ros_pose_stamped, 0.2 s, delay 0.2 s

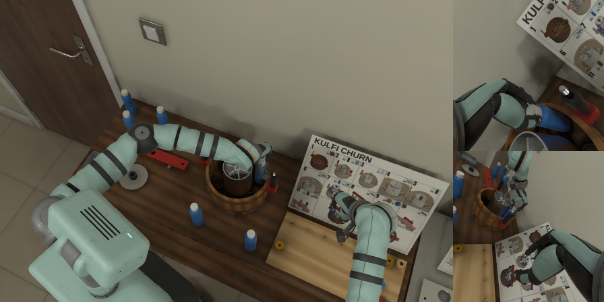R 559 -318 290, 0 0 -100, 59 81 0, 20, tips 13 16 105, 13 62 105, 6 37 62. L 619 -24 173, 0 0 -100, -100 -7 0, 17, tips 13 -23 105, 18 -52 105, 3 -53 105. Base. Camera 64 -359 1352, 38 33 -86, 61 -79 -4
right_pose: {position: {x: 0.5585, y: -0.3181, z: 0.2899}, orientation: {x: 0.312, y: 0.950, z: 0.001, w: 0.001}}
right_gripper: {position: 0.0202}
right_thumb: {thumb_x: 0.0126, thumb_y: 0.0163, thumb_z: 0.1047}
right_index: {index_x: 0.0129, index_y: 0.0617, index_z: 0.1050}
right_middle: {middle_x: 0.0055, middle_y: 0.0365, middle_z: 0.0620}
left_pose: {position: {x: 0.6193, y: -0.0236, z: 0.1731}, orientation: {x: -0.730, y: 0.684, z: 0.003, w: 0.001}}
left_gripper: {position: 0.0172}
left_thumb: {thumb_x: 0.0132, thumb_y: -0.0226, thumb_z: 0.1047}
left_index: {index_x: 0.0184, index_y: -0.0521, index_z: 0.1054}
left_middle: {middle_x: 0.0029, middle_y: -0.0527, middle_z: 0.1049}
base: {forward: 0.0000, left: 0.0000, turn_left: 0.000}

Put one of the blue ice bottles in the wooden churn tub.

right_pose: {position: {x: 0.5584, y: -0.3182, z: 0.2900}, orientation: {x: 0.312, y: 0.950, z: 0.001, w: 0.002}}
right_gripper: {position: 0.0203}
right_thumb: {thumb_x: 0.0127, thumb_y: 0.0161, thumb_z: 0.1047}
right_index: {index_x: 0.0128, index_y: 0.0616, index_z: 0.1050}
right_middle: {middle_x: 0.0047, middle_y: 0.0365, middle_z: 0.0625}
left_pose: {position: {x: 0.6190, y: -0.0230, z: 0.1650}, orientation: {x: -0.730, y: 0.684, z: 0.003, w: 0.001}}
left_gripper: {position: 0.0024}
left_thumb: {thumb_x: 0.0146, thumb_y: -0.0406, thumb_z: 0.0995}
left_index: {index_x: 0.0172, index_y: -0.0396, index_z: 0.1008}
left_middle: {middle_x: 0.0038, middle_y: -0.0480, middle_z: 0.1028}
